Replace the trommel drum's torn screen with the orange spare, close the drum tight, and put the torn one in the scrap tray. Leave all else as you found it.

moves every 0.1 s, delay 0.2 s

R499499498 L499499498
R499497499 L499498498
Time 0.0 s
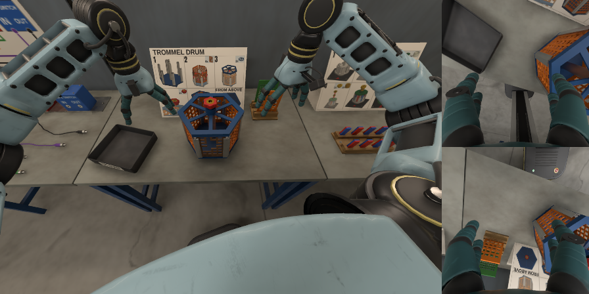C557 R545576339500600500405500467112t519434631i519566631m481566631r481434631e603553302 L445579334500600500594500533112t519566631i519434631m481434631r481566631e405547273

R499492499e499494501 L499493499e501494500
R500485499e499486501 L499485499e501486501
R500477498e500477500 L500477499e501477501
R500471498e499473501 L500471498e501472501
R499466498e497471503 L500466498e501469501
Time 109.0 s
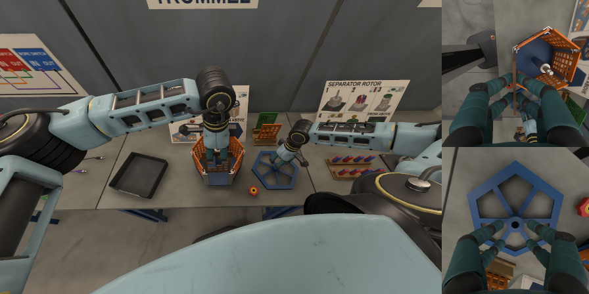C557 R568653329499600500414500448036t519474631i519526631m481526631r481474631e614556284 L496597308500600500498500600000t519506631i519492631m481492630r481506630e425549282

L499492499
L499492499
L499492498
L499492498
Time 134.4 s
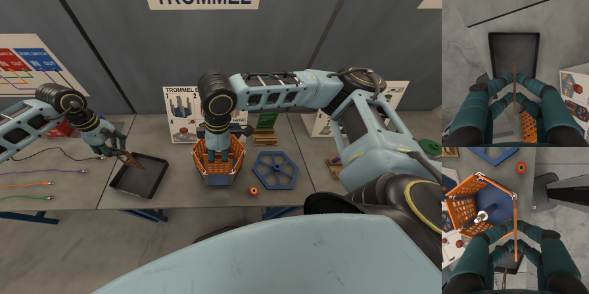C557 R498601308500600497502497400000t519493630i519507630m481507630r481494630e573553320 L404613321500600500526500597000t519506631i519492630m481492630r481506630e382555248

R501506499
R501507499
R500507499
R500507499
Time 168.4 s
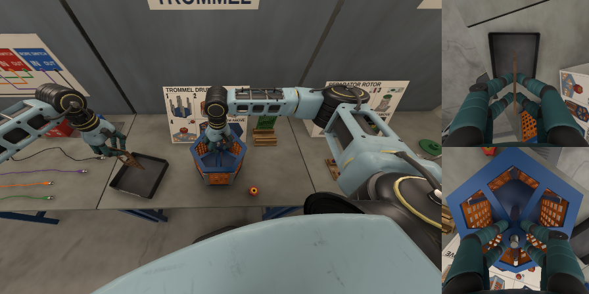C557 R496623332500600501413500450020t519481630i519516630m481516631r481481631e572563319 L404613321500600500526500597000t519506631i519492630m481492630r481506630e382555248

Rt500496501i500507501m500507500r500494500
R500499499t500501500i500502500r500499500
hold
hold
hold
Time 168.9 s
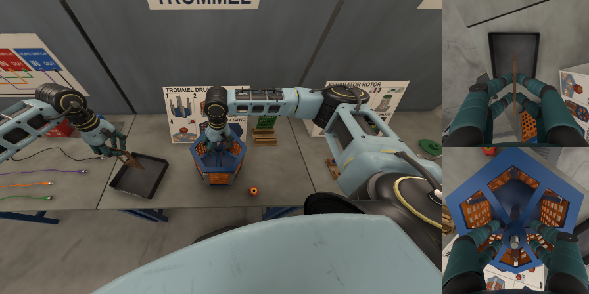C557 R496623332500600501413500450046t519469631i519531631m481531631r481469631e572563319 L404613321500600500526500597000t519506631i519492630m481492630r481506630e382555248

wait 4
R501498499
R501494499
R501489499500499500500
R502484499
R502482499
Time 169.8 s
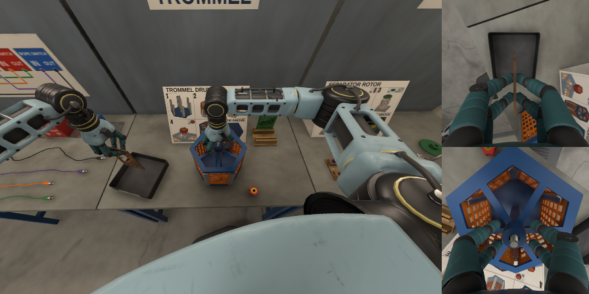C557 R496623332500600501413500450045t519469631i519531631m481531631r481469631e572563319 L404613321500600500526500597000t519506631i519492630m481492630r481506630e382555248

R502482499499499500500
R502482499
R502482499
R501483499
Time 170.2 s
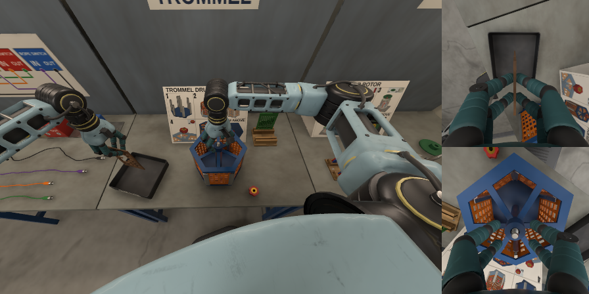C557 R497617331500600501414500449045t519469631i519531631m481531631r481469631e573560319 L404613321500600500526500597000t519506631i519492630m481492630r481506630e382555248

R501486500
R500491500
hold
R501498499
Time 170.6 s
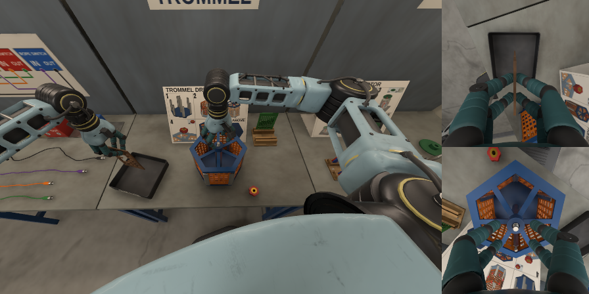C557 R497611332500600501414500449045t519469631i519531631m481531631r481469631e573558320 L404613321500600500526500597000t519506631i519492630m481492630r481506630e382555248

R501499499
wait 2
R505500497500498500500
R513500494500496500500
R523499491500493500500
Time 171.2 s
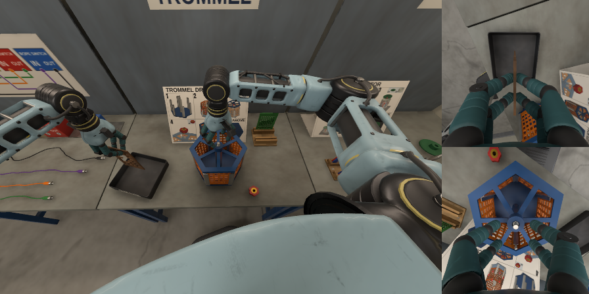C557 R497610332500600500414500449045t519469631i519531631m481531631r481469631e573558320 L404613321500600500526500597000t519506631i519492630m481492630r481506630e382555248

R532498489500491500500 Li500524486r500478487
R536498488499490500500
R538498487499489500500
R538498485499488500500
